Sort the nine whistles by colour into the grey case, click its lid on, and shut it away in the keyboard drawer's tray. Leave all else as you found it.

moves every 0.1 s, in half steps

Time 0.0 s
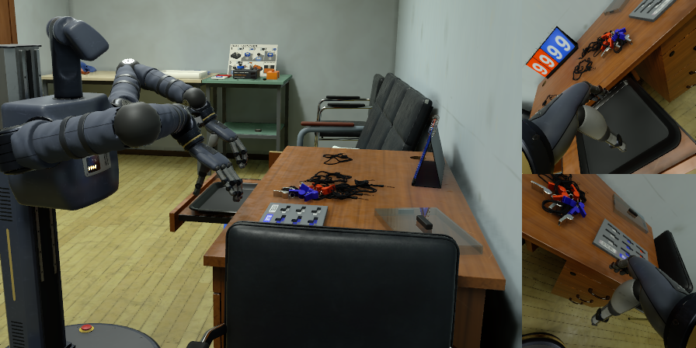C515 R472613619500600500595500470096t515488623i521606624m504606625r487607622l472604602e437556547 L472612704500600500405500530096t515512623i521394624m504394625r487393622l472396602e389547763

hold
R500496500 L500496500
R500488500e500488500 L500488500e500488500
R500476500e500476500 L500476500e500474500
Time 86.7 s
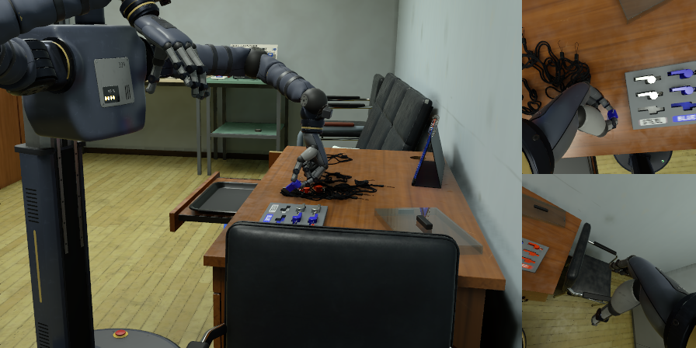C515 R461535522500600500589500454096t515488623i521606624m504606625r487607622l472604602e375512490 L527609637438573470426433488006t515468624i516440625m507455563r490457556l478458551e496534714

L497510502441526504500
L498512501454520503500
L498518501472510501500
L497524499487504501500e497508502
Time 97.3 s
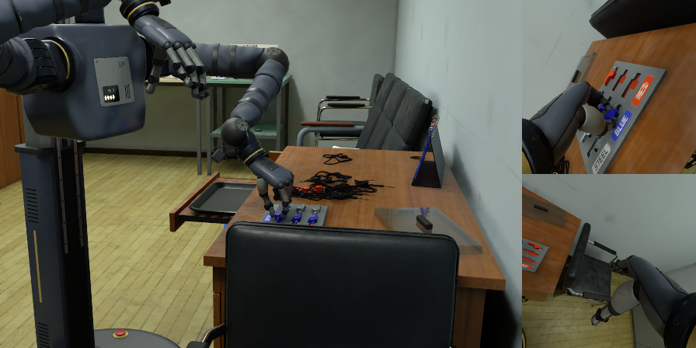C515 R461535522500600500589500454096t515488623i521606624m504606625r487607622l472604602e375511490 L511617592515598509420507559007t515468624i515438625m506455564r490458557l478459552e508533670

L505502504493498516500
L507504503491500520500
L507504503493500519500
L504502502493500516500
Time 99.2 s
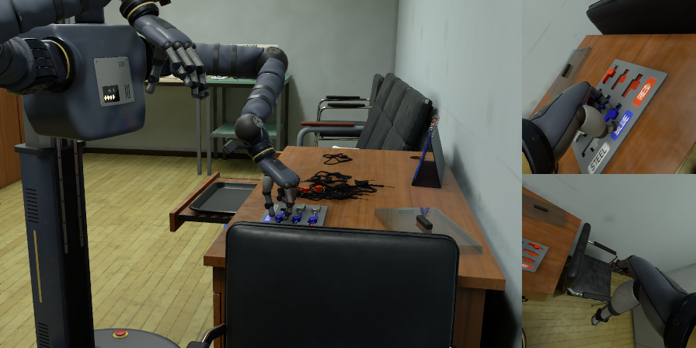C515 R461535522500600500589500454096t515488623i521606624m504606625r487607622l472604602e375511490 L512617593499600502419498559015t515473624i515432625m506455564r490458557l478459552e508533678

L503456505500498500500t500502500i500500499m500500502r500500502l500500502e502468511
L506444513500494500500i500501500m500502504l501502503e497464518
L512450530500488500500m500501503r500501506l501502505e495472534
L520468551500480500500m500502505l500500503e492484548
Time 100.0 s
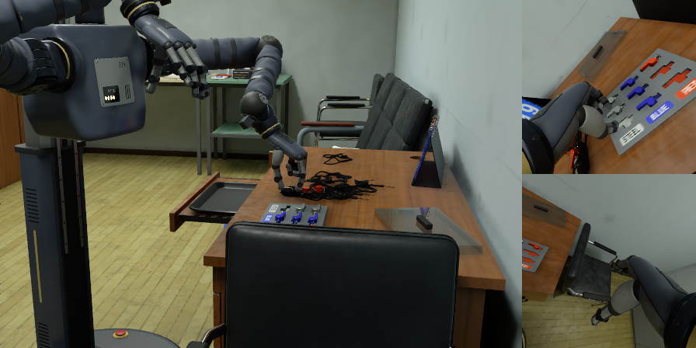C515 R461535522500600500589500454096t515488623i521606624m504606625r487607622l472604602e375512490 L520605615499600501405499532015t515475624i515431626m507458572r490459564l478461558e504525697

L538502609499458498500r500501501l501500501e469502574
L540500605499458498500e466502573
L540500605500458500500m500499501r500500501e464502567
L538498606500458500500m500499501r500500501
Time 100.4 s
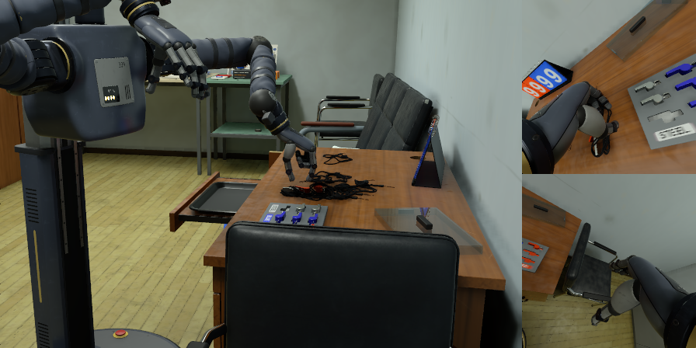C515 R461535522500600500589500454096t515488623i521606624m504606625r487607622l472604602e375511490 L528605638500600499400500501016t515475624i515431626m507457573r490460565l479461559e497526713

L536500607500458500500
L537502604499460498500
L537502597499462498500
L533500586500466500500
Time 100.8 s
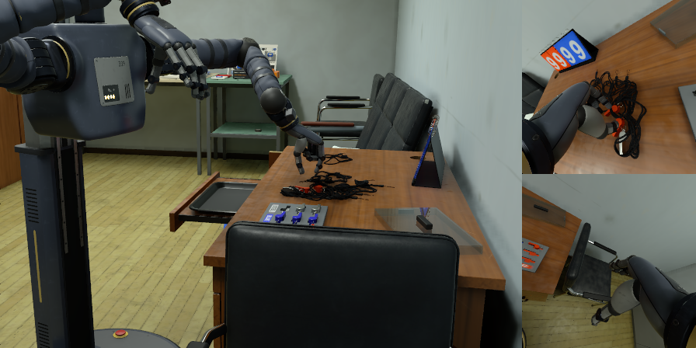C515 R461535522500600500589500454096t515488623i521606624m504606625r487607622l472604602e375511490 L536605660501600498404500472016t515475624i515431626m507457574r490460566l479461559e488528725

L525500569500472500500
L516500551500480500500
L507500531500488500500
L503500512500494500500
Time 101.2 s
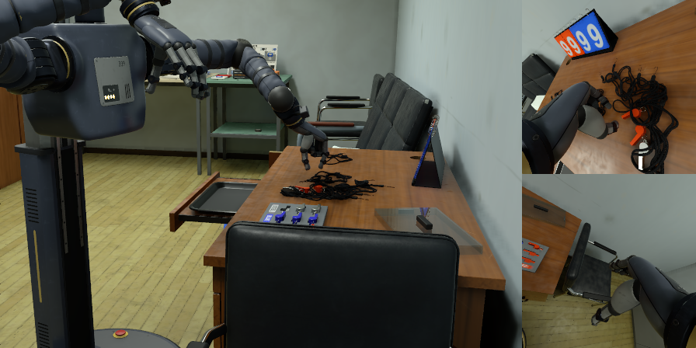C515 R461535522500600500589500454096t515488623i521606624m504606625r487607622l472604602e375511490 L540605672500600498410500457016t515475624i515431626m507457574r490460566l479461559e483529730

hold
hold
hold
hold
L501512494t500498500i500503500
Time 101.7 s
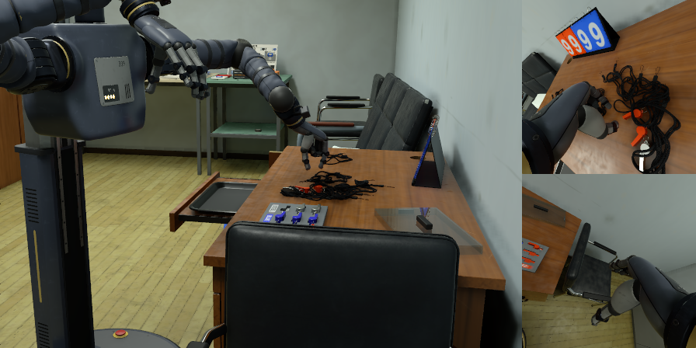C515 R461535522500600500589500454096t515488623i521606624m504606625r487607622l472604602e375511490 L540605672501600498410500456016t515475624i515431626m507457574r490460566l479461559e483529730

Re500502500 L504526488502500499500t501493499i501507499m500500499r500500498l500500499e521498480
L507540484503500501500t500498500i500503500m500500501r501500500l500501500
L509544485503500501500t501495499i501506499m500500499r500500499l500500499
L504542491t500500501i500499500m500500501r500500501l500500501
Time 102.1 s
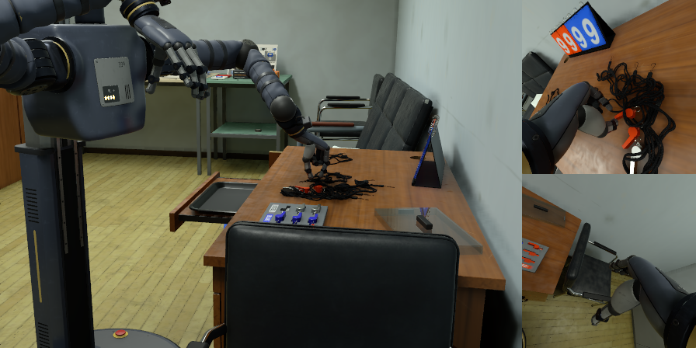C515 R461535522500600500589500454096t515488623i521606624m504606625r487607622l472604602e375511490 L541613669500600500410500456009t515471624i515437625m507457574r490460565l479461559e488529725

L501530494i500499500
L499520498
L500514500
L500508500
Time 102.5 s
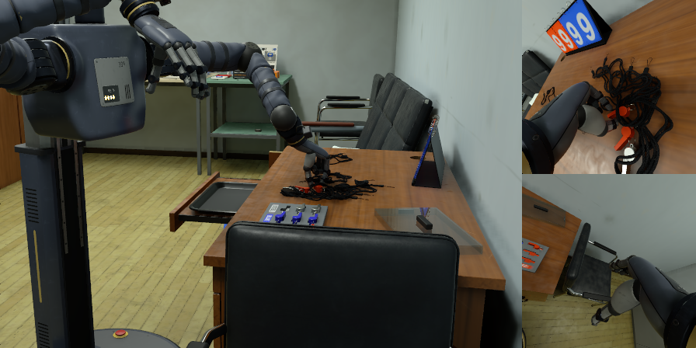C515 R461535522500600500589500454096t515488623i521606624m504606625r487607622l472604602e375511490 L542618668500600500410500456009t515471625i516436625m507457574r490460566l479461560e490531722

Lt500500499
hold
hold
Lt500496500i500503500
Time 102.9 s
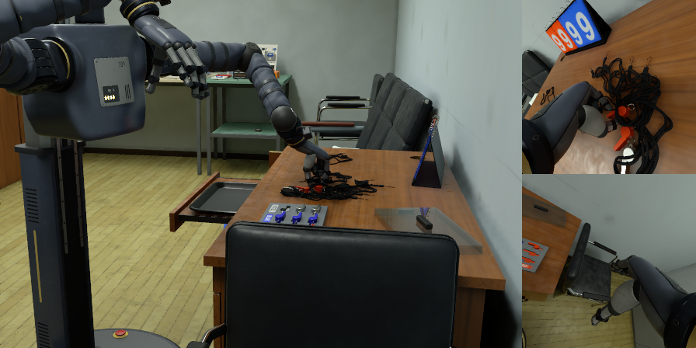C515 R461535522500600500589500454096t515488623i521606624m504606625r487607622l472604602e375511490 L542618668500600500410500456009t515471624i516436625m507457574r490460566l479461560e490531722

Li500504500
Lt500496500i500505500
Lt499496500i500505500
Lt500496500i501505500
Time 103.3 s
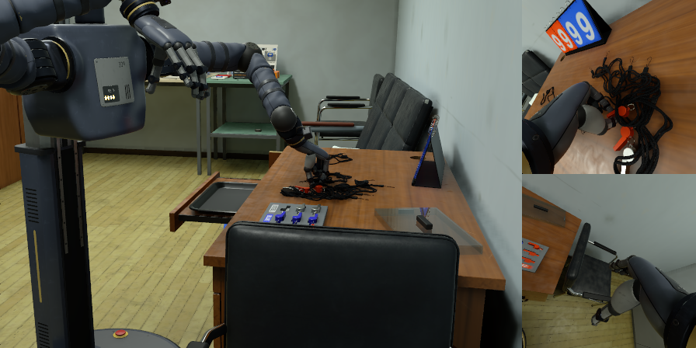C515 R461535522500600500589500454096t515488623i521606624m504606625r487607622l472604602e375511490 L542618668500600500410500456002t515466624i516441625m507457574r490460566l479461560e490531722

Lt500496500i501505500
Lt500496500i501505500
Lt500499499i500502499
Lt501495498i501506497m500500499r500500499l500500499
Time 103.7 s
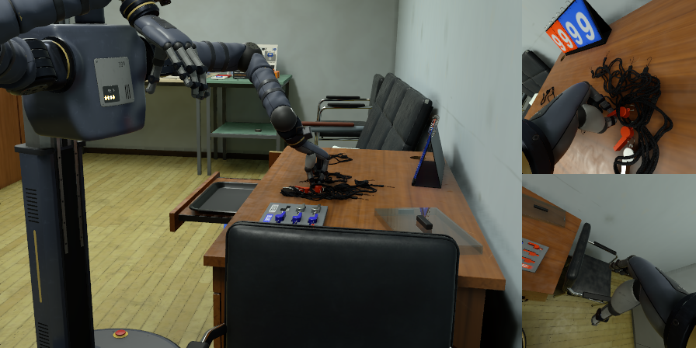C515 R461535522500600500589500454096t515488623i521606624m504606625r487607622l472604602e375511490 L542618668500600500410500456000t515464624i516445626m507457574r490460566l478461560e490531722

Lt501492497i501508497m500500497r500500497l501500497
hold
Lm500500497r500500497l501499497
L500500500503500501500m500500497r500500497
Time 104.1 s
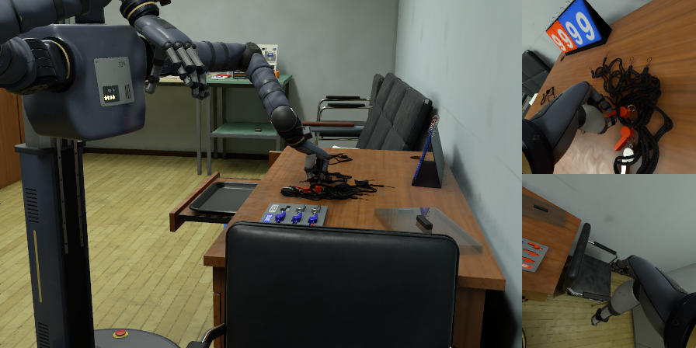C515 R461535522500600500589500454096t515488623i521606624m504606625r487607622l472604602e375511490 L542618668500600500410500456000t515463624i516445625m507457571r490460562l479460556e490531722

L500496500510500505500m500500497r500500497l500500498
L498490501521500511500m500500497r500500497l500500498
L499484503531500516500e532486456
Re500500500 L497482507541500519500t501492498m500500497r500499497l500499498e538482443
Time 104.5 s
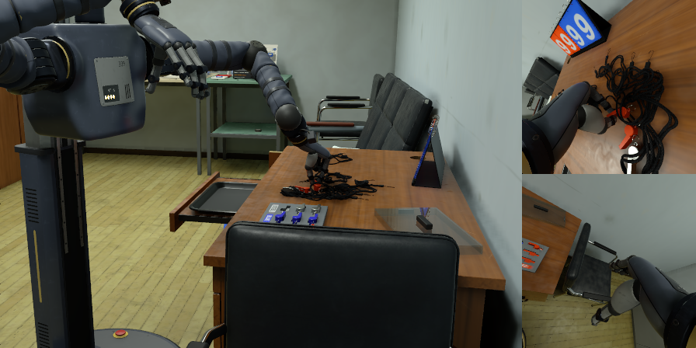C515 R461535522500600500589500454096t515488623i521606624m504606625r487607622l472604602e375511490 L541616669493599514410500456000t515463624i516445625m507457567r490460560l479460554e494530717

L496482505548500524500
L497482502552500526500m500500497l500499498
L498484501548500524500r500499498
L497490507541500519500
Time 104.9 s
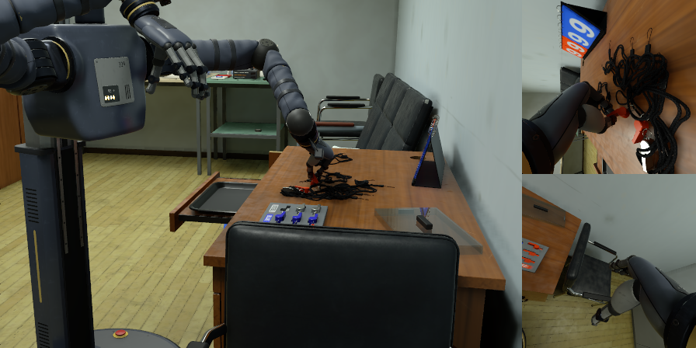C515 R461535522500600500589500454096t515488623i521606624m504606625r487607622l472604602e375511490 L540612672475583550410500456000t515463624i516445625m507456564r490459557l478459552e502528702

L492492517529500512500m500499499r499499499l500499499
L488490526519500507500
L484488531507500503500
L484486534494500499500
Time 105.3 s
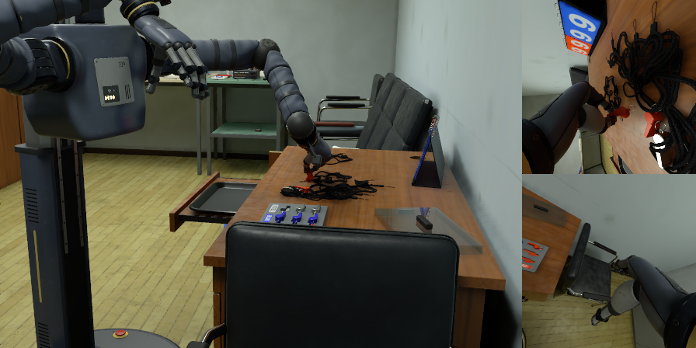C515 R461535522500600500589500454096t515488623i521606624m504606625r487607622l472604602e375511490 L537609678472576558410500456000t515463624i516445625m507455563r490458556l478458551e503528699

L484478534480500491500e468480570
L484472531472500485500
L485472526471500488500
L490478518476500489500e455510568
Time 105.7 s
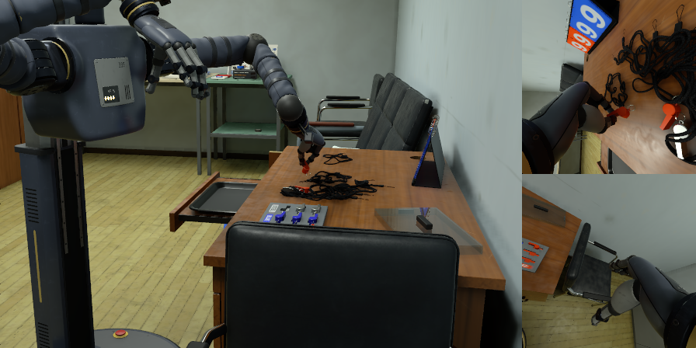C515 R461535522500600500589500454096t515488623i521606624m504606625r487607622l472604602e375512490 L534604683479588543410500456000t515463624i516445625m507455563r490458556l478458551e495524716

L496488509e471514544
L499496503496500498500e490510514
L502500499e498500504
Le502498496
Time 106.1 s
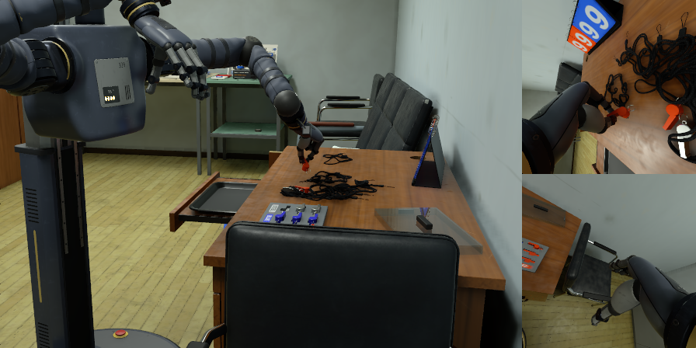C515 R461535522500600500589500454096t515488623i521606624m504606625r487607622l472604602e375512490 L534604684481590539410500456000t515463624i516445625m507455563r490458556l478458551e491526721

hold
hold
hold
hold
L497498481497502499500
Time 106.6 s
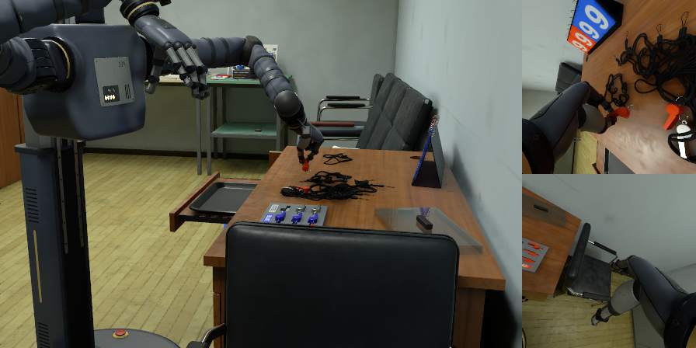C515 R461535522500600500589500454096t515488623i521606624m504606625r487607622l472604602e375511490 L534604684481590539410500456000t515463624i516445625m507455563r490458556l478458551e491526721

L495496458494506499500
L492496434491512496500
L489498415488516496500
L486500398487518494500
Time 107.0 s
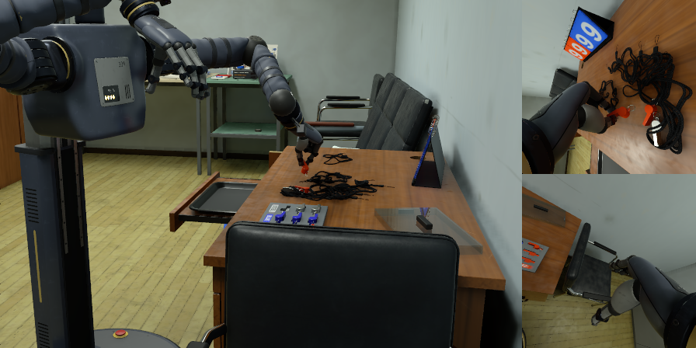C515 R461535522500600500589500454096t515488623i521606624m504606625r487607622l472604602e375511490 L533603670486593535407500463000t515463624i516445625m507455563r490458556l478458551e495526716

L483500390487520494500e534498441
L481498387486522492500e533492437
L481498387486522492500e531496436
L482498384486522492500e529504425
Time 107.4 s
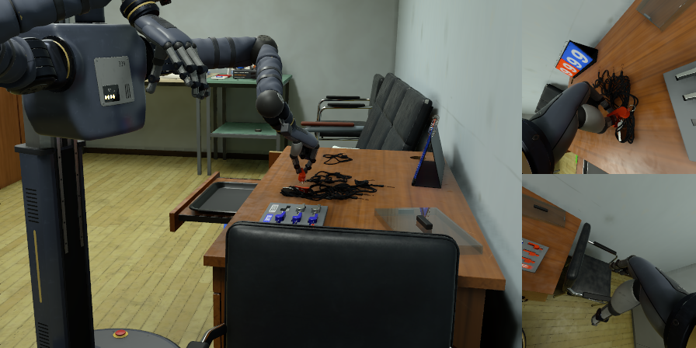C515 R461535522500600500589500454096t515488623i521606624m504606625r487607622l472604602e375511490 L529603646496596527402502478000t515463624i516445625m507455563r490458556l478458551e502525702

L483498383487522491500e527508422
L485498382487522491500e523508420
L484502385489522490500e519508417
L481504387489522490500e514508418
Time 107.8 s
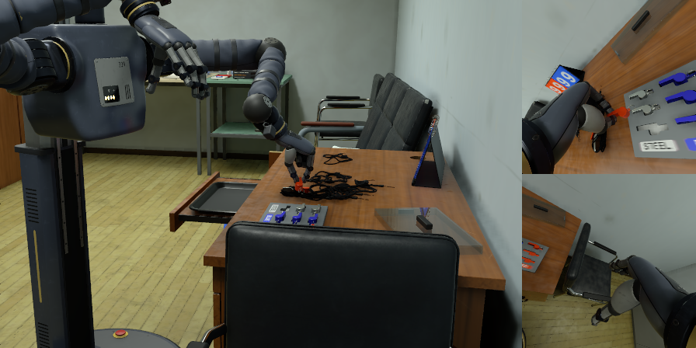C515 R461535522500600500589500454096t515488623i521606624m504606625r487607622l472604602e375512490 L526603621506598519400507494000t515463624i516445625m507455563r490458556l478458551e507527684

L480502390488522489500e509510421
L482500389490522488500e506510419
L485504389491522489500e502512416
Re500500500 L487512397492518491500e495518421
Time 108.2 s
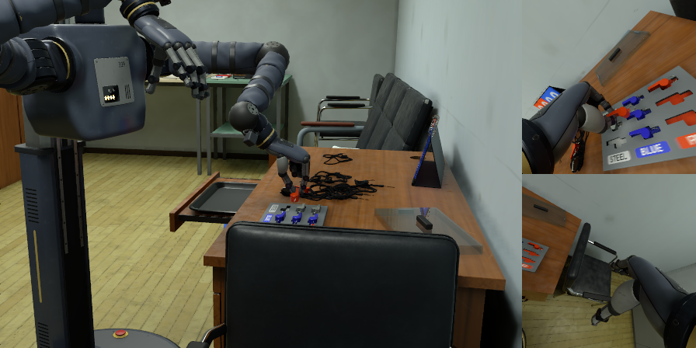C515 R461535522500600500589500454096t515488623i521606624m504606625r487607622l472604602e375512490 L523604596516598510402515510000t515463624i516445625m507455563r490458556l478458551e508529666

L488522409493514493500e491524425
L489530426496510493500
L492538446498506497500
L494536464
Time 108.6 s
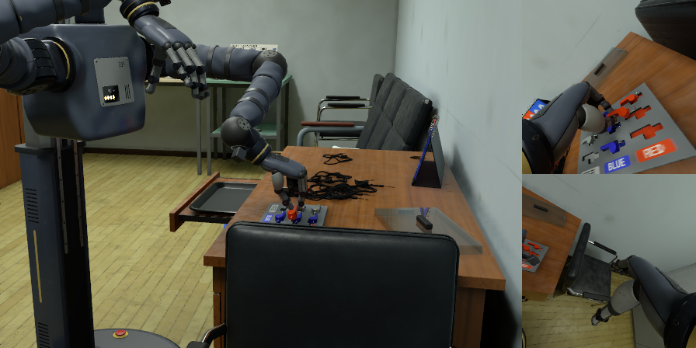C515 R461535522500600500589500454096t515488623i521606624m504606625r487607622l472604602e375512490 L521610580521598506403520517000t515463624i516445625m507455563r490458556l478458551e506535652

L497528476
L497514488
L498504497
L501500502499500498500
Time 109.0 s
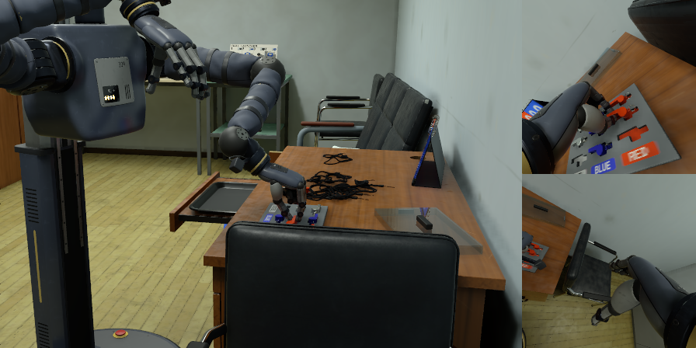C515 R461535522500600500589500454096t515488623i521606624m504606625r487607622l472604602e375512490 L520614576521598506403520517000t515463624i516445625m507455563r490458556l478458551e505538649

L501500502
hold
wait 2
L500502500
L502506499499500498500
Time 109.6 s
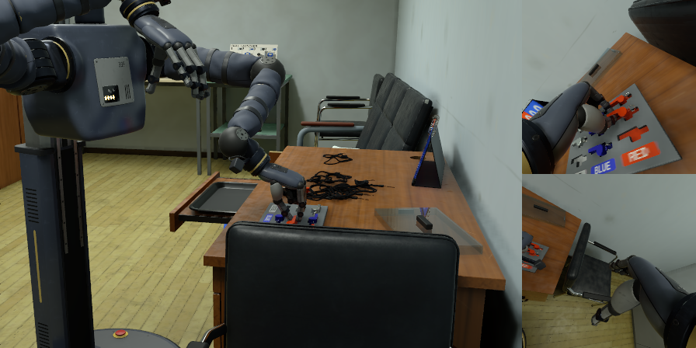C515 R461535522500600500589500454096t515488623i521606624m504606625r487607622l472604602e375512490 L520614576522597505404520517000t515463624i516445625m507455563r490458556l478458551e505538649

L502508499
L500506500
L498504501
L496502500498500501500
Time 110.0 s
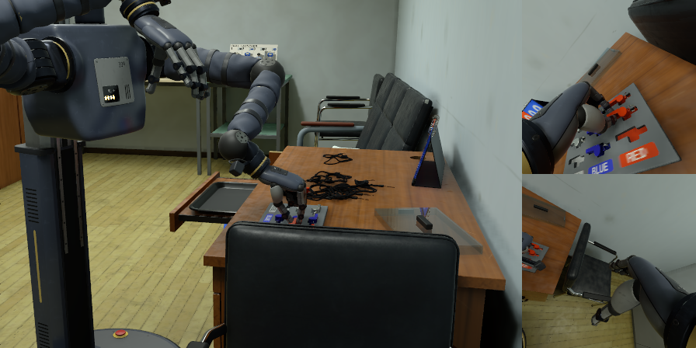C515 R461535522500600500589500454096t515488623i521606624m504606625r487607622l472604602e375512490 L521615576522597505404521517000t515463624i516445625m507455563r490458556l478458551e505539648

L498502501498500504500
L503504501496500509500
L507508503493500516500e506498520
L508508505491500520500e507496526
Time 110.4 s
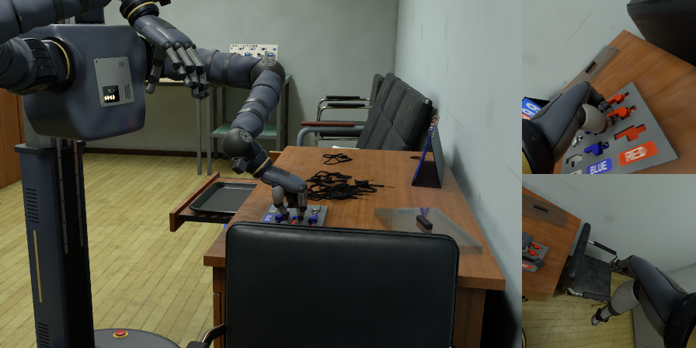C515 R461535522500600500589500454096t515488623i521606624m504606625r487607622l472604602e375512490 L520617576516599502402515516000t515463624i516445625m507455563r490458556l478458551e505540651

L507506503490500518500
L506506501492500514500
L503506501496500509500
hold
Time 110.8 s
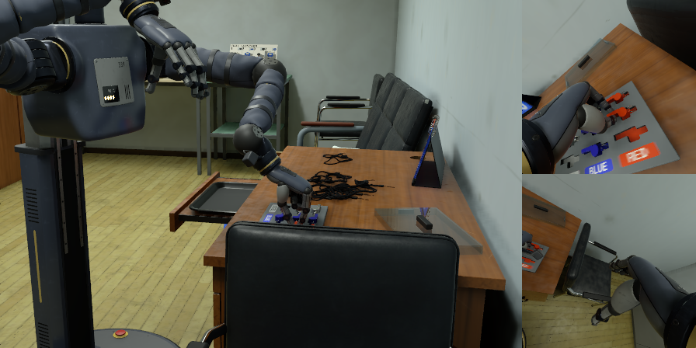C515 R461535522500600500589500454096t515488623i521606624m504606625r487607622l472604602e375512490 L521617576505600497401506515000t515463624i516445625m507455563r490458556l478458551e506540655

hold
hold
hold
Lt501496499i500504499
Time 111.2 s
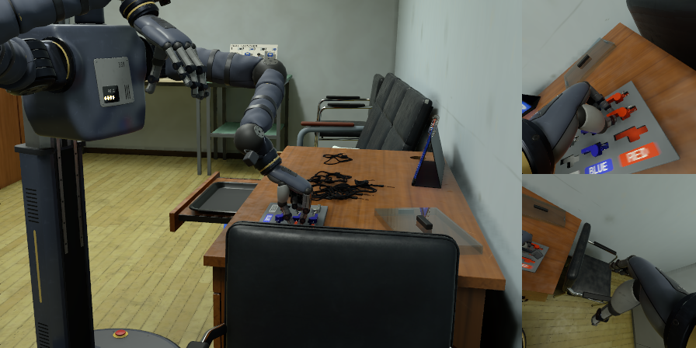C515 R461535522500600500589500454096t515488623i521606624m504606625r487607622l472604602e375512490 L521617576505600497401505515000t514463624i516445625m507455563r490458556l478458551e506540655

Lt499500500i500501500
Lt500502500i500499500
Lt500503500i500498499
Lt500505500i499497499
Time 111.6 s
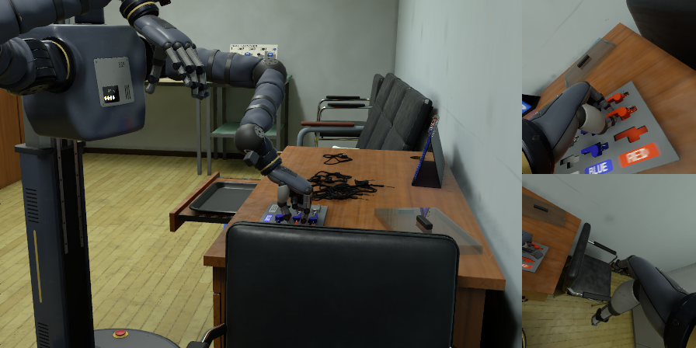C515 R461535522500600500589500454096t515488623i521606624m504606625r487607622l472604602e375512490 L521617576505600497401505515000t514464624i516443625m507455563r490458556l478458551e506540655

Lt500507501i499494500m500500502r500501502l500501501
Lt500508501m500501505r501503503l501502505
Lt501509501m500501503r500501506l500501503
Lt501508501m499501506r500500504l501502505
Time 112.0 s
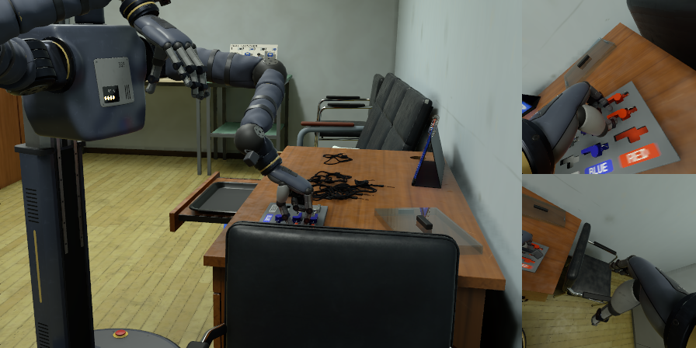C515 R461535522500600500589500454096t515488623i521606624m504606625r487607622l472604602e375512490 L521617576505600497401505515006t515467624i515437626m507456567r490460560l478460554e506540655

Lt501507501m499500505r500500503l501501504
L497494499t501506502m500500505r500500502
L497474499r500500502l500500502
L500454504502496499500t500501501m500500502r500500502
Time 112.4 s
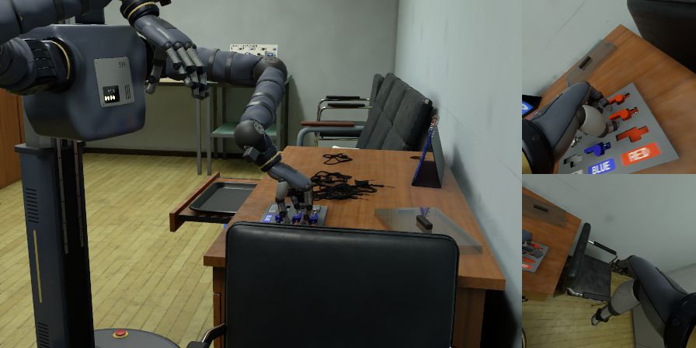C515 R461535522500600500589500454096t515488623i521606624m504606625r487607622l472604602e375512490 L521615576505600497401505515012t516474625i515437626m507457573r490460563l479461558e507538656

L501442516500492500500t499496500r500500502l500500501
L502450537500484500500t499495499r500500502e506470525
L500470557498474501500e506478536
L498488579499464503500e505492546
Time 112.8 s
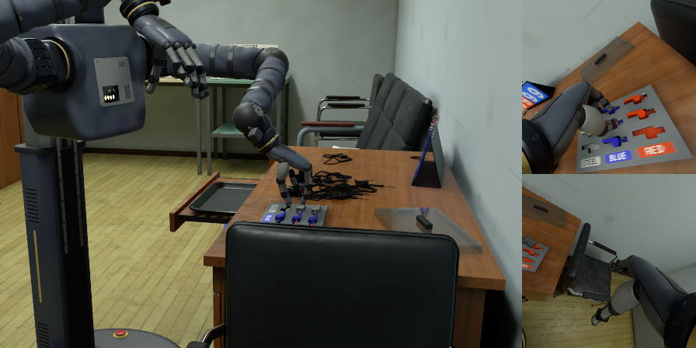C515 R461535522500600500589500454096t515488623i521606624m504606625r487607622l472604602e375511490 L521605585505600497400505500008t515470625i515437626m506457574r490460566l478461559e508533661

L495496598500454504500e505500556
L495498609500448504500e502502560
L492498616500444504500e499506567
L492498619500444504500e496504569
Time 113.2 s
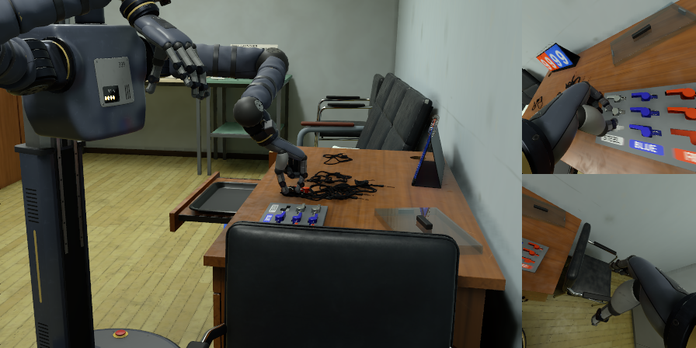C515 R461535522500600500589500454096t515488623i521606624m504606625r487607622l472604602e375512490 L520605606503600498406502467007t515469624i515437626m506457574r490460566l479461559e508533674

L492500619500444504500e493502571
L495502616500444504500
L498502617502444503500
L500504616502444503500
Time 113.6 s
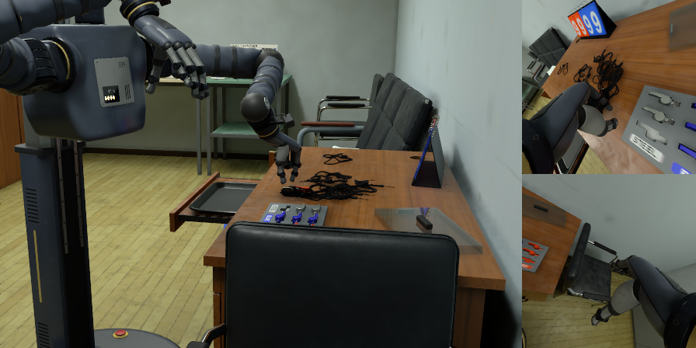C515 R461535522500600500589500454096t515488623i521606624m504606625r487607622l472604602e375512490 L519605634501600498430499429007t515469624i515437626m506457574r490460566l479461559e506534691

L496502614502444503500
L494500603502448503500e474500568
L494500591502456503500e474492561
L496500573501464502500
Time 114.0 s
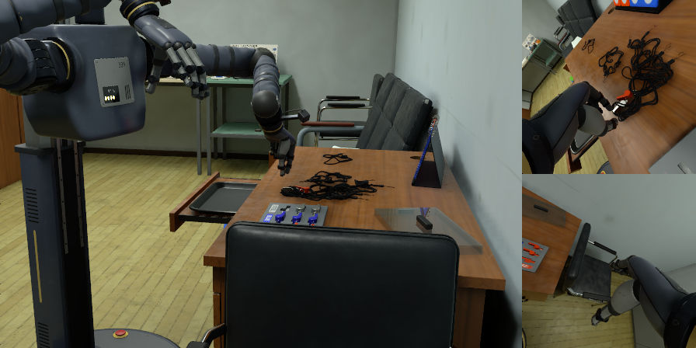C515 R461535522500600500589500454096t515488623i521606624m504606625r487607622l472604602e375512490 L518605655500600499460499408007t515469624i515437626m506457574r490460566l478461559e500535706

L498500553501474502500
L499500532501484502500
L500500514
hold
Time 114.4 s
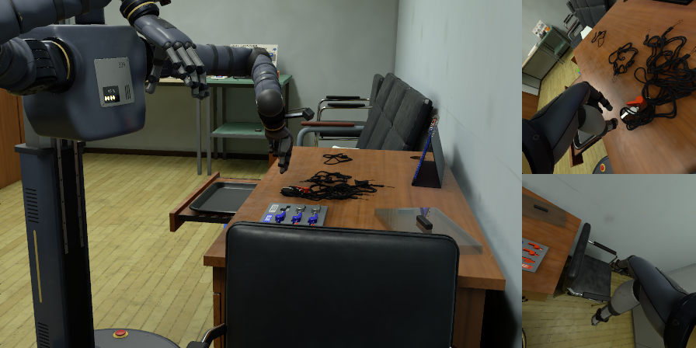C515 R461535522500600500589500454096t515488623i521606624m504606625r487607622l472604602e375512490 L517605661499600499469499405007t515469624i515437626m506457574r490460566l479461559e497534712

L500500500
hold
hold
L503510501500492500500t500497499i500504499
L507522500502482499500t501493498i501508498m500500498r500499498l500500499
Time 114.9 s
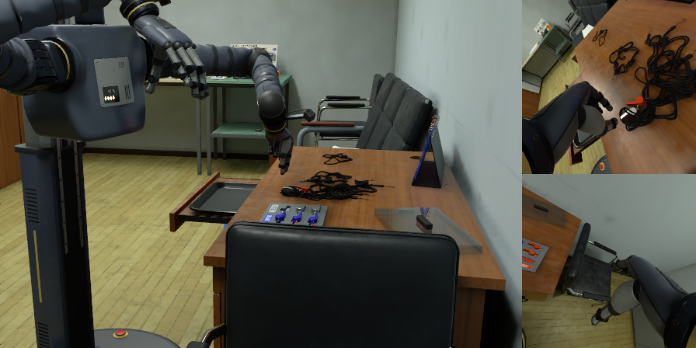C515 R461535522500600500589500454096t515488623i521606624m504606625r487607622l472604602e375512490 L517606661499600499471499404006t515469624i515438625m506457574r490460566l479461559e497535712

L510534501502474499500t500499500i500502500m500500501r500499500l501500500
L512540500502474499500t500496499i500504499m500500499r500500499l501500499
L508538502502482499500t500502501i500497501m500500501r500500501l500500501
L504532502500490500500t500502501
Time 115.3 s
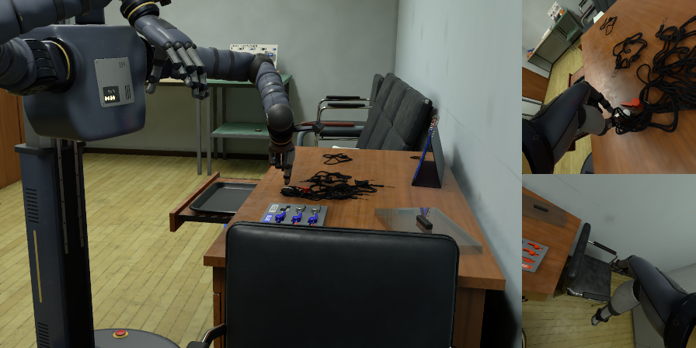C515 R461535522500600500589500454096t515488623i521606624m504606625r487607622l472604602e375512490 L520614661500600501488500401001t515466624i516442625m506457573r490460565l479461559e499539707

L501526502r500500501
L498522501500500500500
L500518500i499499500
L500514500
